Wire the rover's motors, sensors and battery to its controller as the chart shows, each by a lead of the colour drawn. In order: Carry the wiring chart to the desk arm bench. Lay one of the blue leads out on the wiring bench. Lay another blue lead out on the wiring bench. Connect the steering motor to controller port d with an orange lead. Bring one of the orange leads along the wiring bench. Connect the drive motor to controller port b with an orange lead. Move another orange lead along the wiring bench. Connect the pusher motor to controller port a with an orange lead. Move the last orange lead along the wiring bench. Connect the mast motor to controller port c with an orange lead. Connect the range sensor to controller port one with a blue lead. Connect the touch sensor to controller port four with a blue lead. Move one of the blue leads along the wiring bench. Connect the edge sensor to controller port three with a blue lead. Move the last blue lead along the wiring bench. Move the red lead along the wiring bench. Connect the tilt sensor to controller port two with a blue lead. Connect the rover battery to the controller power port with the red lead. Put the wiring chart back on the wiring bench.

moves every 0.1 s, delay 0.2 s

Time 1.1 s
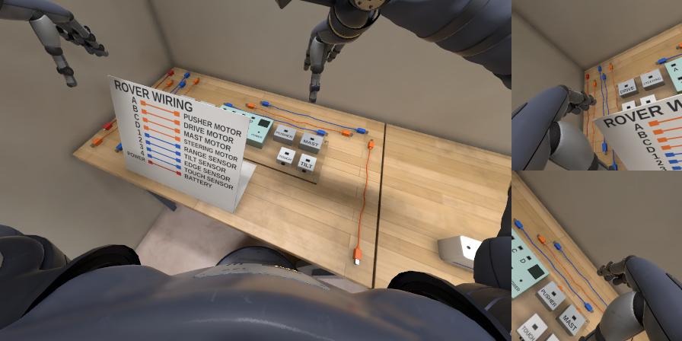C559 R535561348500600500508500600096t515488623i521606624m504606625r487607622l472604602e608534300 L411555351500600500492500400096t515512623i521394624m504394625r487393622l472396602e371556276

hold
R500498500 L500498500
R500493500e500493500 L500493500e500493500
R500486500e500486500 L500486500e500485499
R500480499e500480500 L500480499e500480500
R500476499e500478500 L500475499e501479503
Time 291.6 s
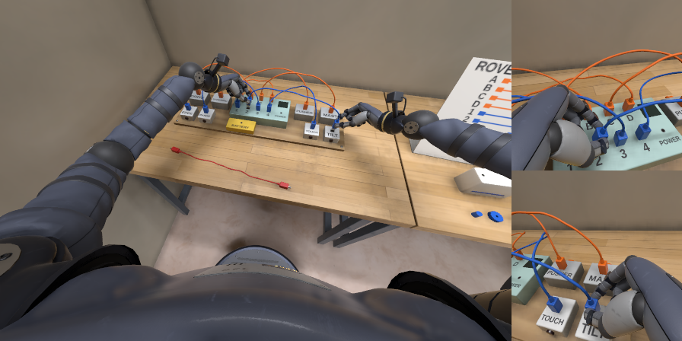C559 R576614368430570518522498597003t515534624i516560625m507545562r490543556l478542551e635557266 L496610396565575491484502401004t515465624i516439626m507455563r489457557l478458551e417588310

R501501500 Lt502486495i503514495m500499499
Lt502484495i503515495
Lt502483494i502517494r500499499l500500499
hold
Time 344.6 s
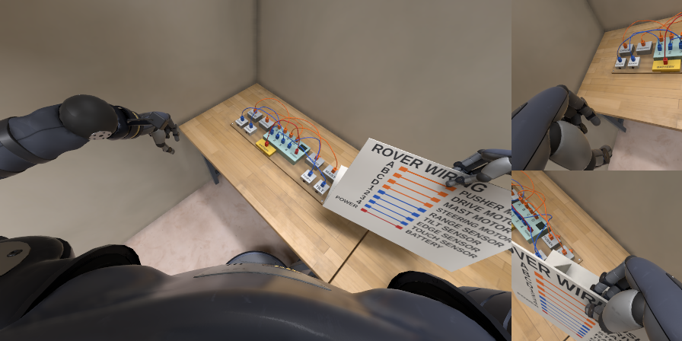C559 R618597303451586484533534588000t517541624i523553625m503551624r488549622l472550609e638551210 L443603335509600499491500400018t515476624i515430626m506456574r490460566l479461559e368559267

R455496521t500533482i497479489m502490495r500495497
R456497522
R457499523
R458500523
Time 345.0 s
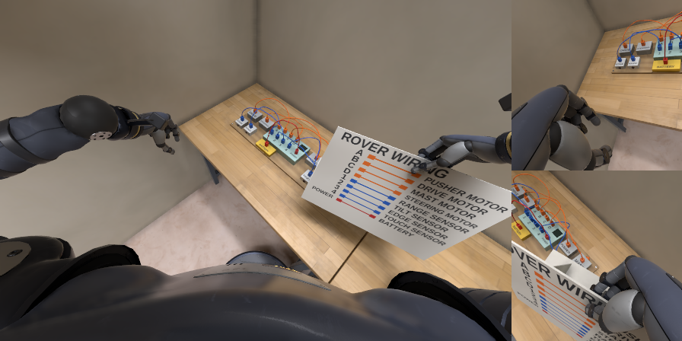C559 R600595311451586484533535588000t516541624i522553625m503551624r488548622l472550609e640550219 L443603335509600499492500400018t515476624i515430626m506456574r490460566l479461559e368559267

R458500522
R458501522500501500500t500532482r501498499
R457502521
R457502521500502500500e491497549 Le500501500
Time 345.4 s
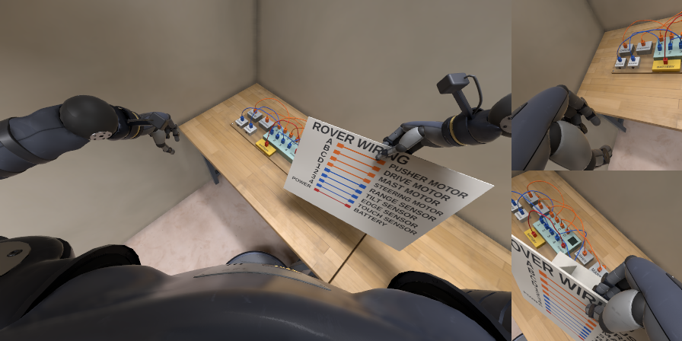C559 R579595322451586484533535588000t516541624i520554625m503550624r487547621l472550609e641549244 L443603335509600499492500400018t515476624i515430626m506456574r490460566l479461559e368559266

R457503520e487496550
R457504519501502500500e484498548
R457506517500503500500e481499547
R457506516500503500500e478501546
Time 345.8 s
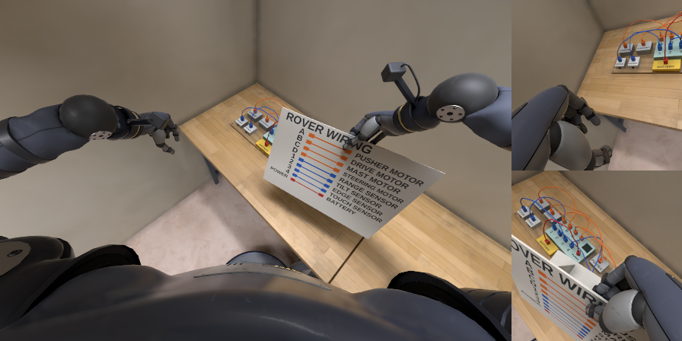C559 R563596330451586485534535587000t516541624i520554625m502551624r488548621l472550609e638548260 L443602335509600499492500400018t515476624i515430626m506456574r490460566l479461559e368559266

R457506516500503500500e475502544
R457507515500503500500e472502542
R458508515500504500500e469503540
R458509515501504500500e467503538
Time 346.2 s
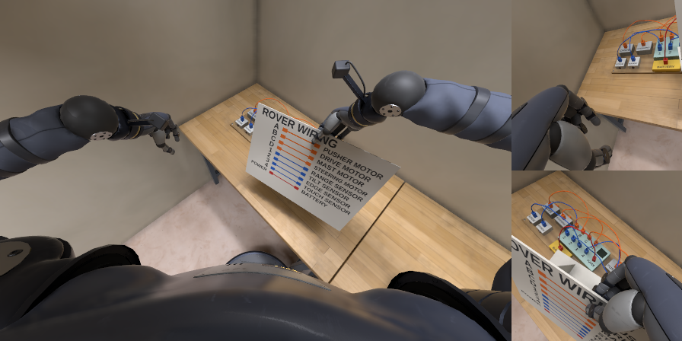C559 R544600338451586487538535586000t516541624i520554625m502551624r488548621l472550609e628549281 L443603335509600499492500400018t515476624i515430626m506456574r490460566l479461559e368559266

R459510517501503500500
R460510518500503500500
R461511520500504501500t499532482r500498499
R462511522500504501500
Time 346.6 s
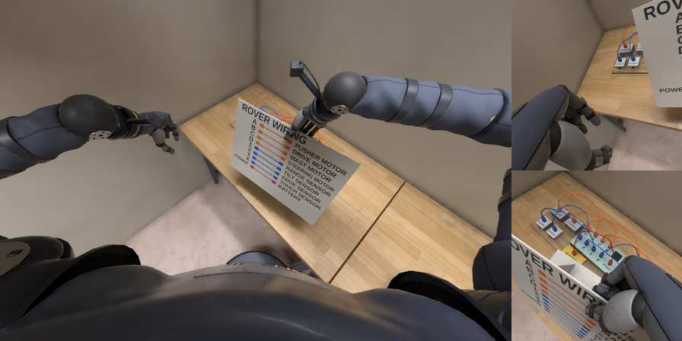C559 R526604345450586490543534584000t516541624i520554625m502551624r488548621l472550609e614550297 L443602335509600499492500400018t515476624i515430626m506456574r490460566l479461559e368559266

R464512524500504500500e461506522
R466511527501504500500e459504520
R467513528501503500500e461508516
R469514530500503500500e459510514
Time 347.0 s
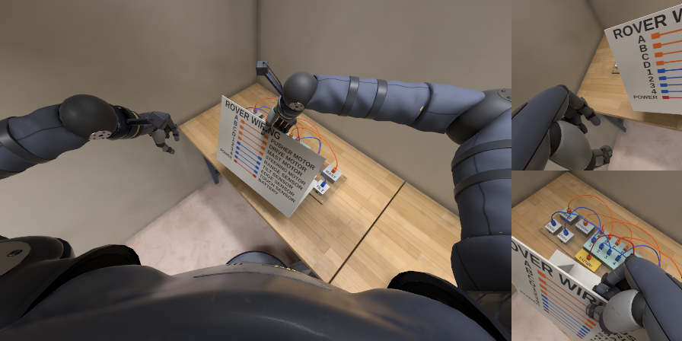C559 R509609355450586492547535581000t515541624i520554625m502551625r487548621l472550609e597554308 L443603335509600499492500400018t515476624i515430626m506456574r490460566l479461559e368559266

R472514531500504501500e461508511
R474515531500503501500
R478515529500503501500
R483514526500503501500
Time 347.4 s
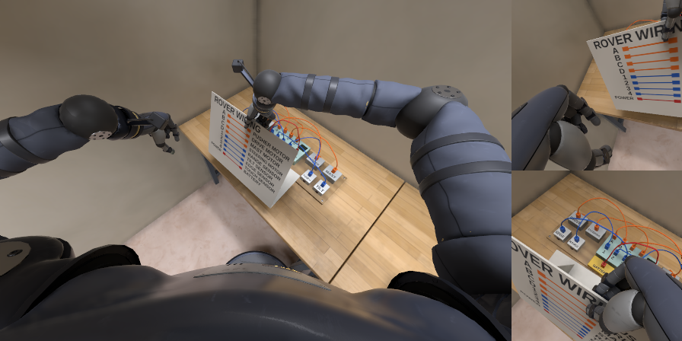C559 R495615368449586495551535579000t515541624i520554625m502551625r487548621l472550609e579557315 L443602335509600499492500400018t515476624i515430626m506456574r490460566l479461559e368559266

R489513521499502501500
R494511516499501502500
R498506508
hold
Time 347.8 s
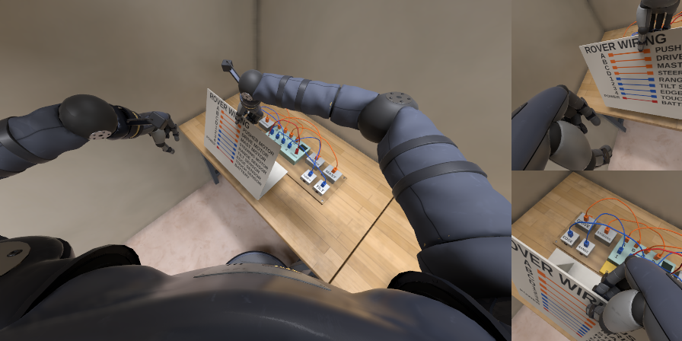C559 R487622379448585495553537576000t515541624i520553625m502551625r487548621l472550609e565562316 L443602335509600499492500400018t515476624i515430626m506456574r490460566l479461559e369559266

R502498500
Rt498532483i500478489r501498500
R501499500
hold
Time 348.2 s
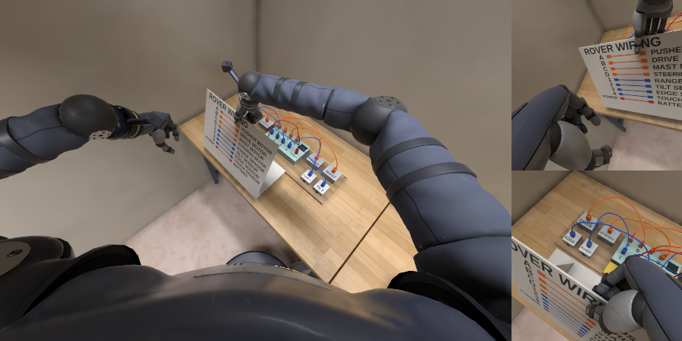C559 R486624381447585495553538576000t515541624i520553625m502551625r487548621l472550609e562563316 L443602335509600499491500400018t515476624i515430626m506456574r490460566l479461559e368559266

hold
R501499500r500497498
hold
R501499500
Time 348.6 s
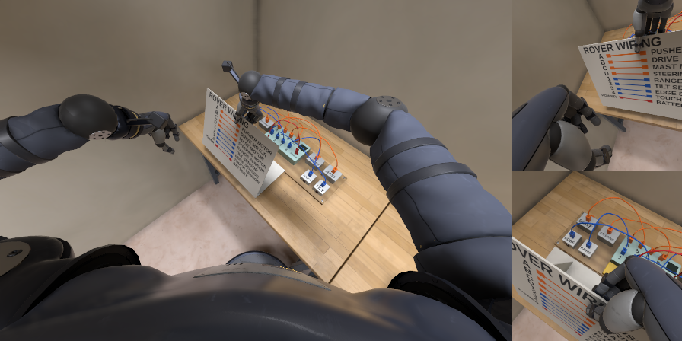C559 R486624382447585496553537576000t515540624i520553625m502551625r487549622l472550609e563563316 L443602335509600499491500400018t515476624i515430626m506456574r490460566l479461559e368559266

hold
Rr501499500
R504504503499500502500
R510512508497500504500
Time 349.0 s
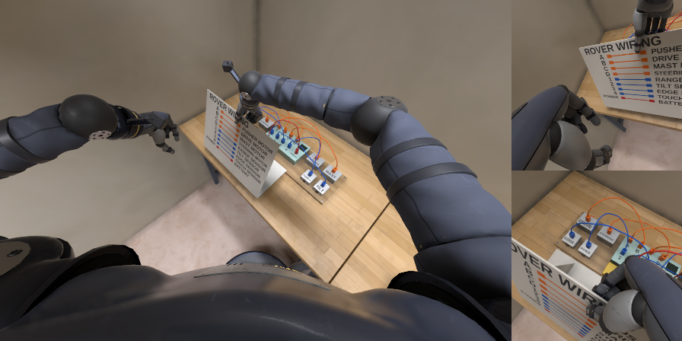C559 R486624382447585496553537576000t515540624i520553625m502551625r487548621l472550609e563563316 L443602335509600499492500400018t515476624i515430626m506456574r490460566l479461559e368559266

R515519512496500506500r501497499
R516522514495500507500
R515520512495500507500
R510515508497500505500
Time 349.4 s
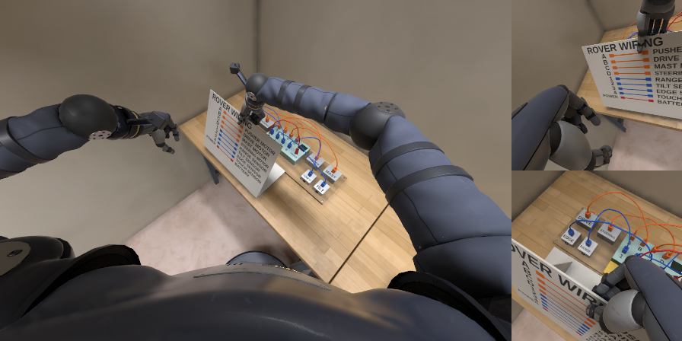C559 R489629385443582493551543574000t515540624i520553625m502551625r487549622l472550609e564567315 L443602335509600499492500400018t515476624i515430626m506456574r490460566l479461559e368559267

R506510504498500503500
hold
R501501500
hold
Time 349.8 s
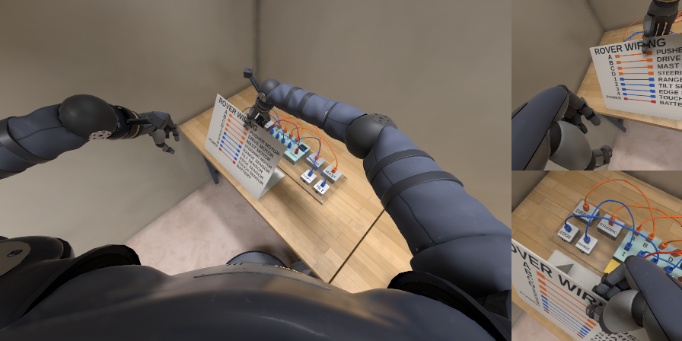C559 R494636389437576488547551572000t515540624i520553625m502551625r488548622l472550609e563572314 L443602335509600499492500400018t515476624i515430626m506456574r490460566l479461559e368559266

hold
Rt498518493i500489496m501495498r500499499
Rt500501500i500500501m500499500r500500501
R500502500t500499500i500502500m500502500r500502500l500502500
Rt500498499i500503499m500503499r500503500l500503500
Rt499498499i500504499m500504499r500505500l500505500
R500500500t499493499i500508500m500510500r500512500l499510500
